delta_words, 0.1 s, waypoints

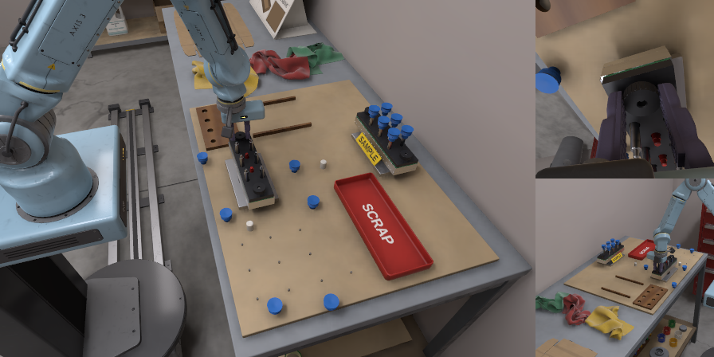R -95 589 709, 0 100 0, 98 0 18, 27. Base. Camera 683, -1 73 69, 100 2 0

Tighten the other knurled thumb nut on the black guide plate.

R right 1 away 11 cw 42 close 9 B500500500
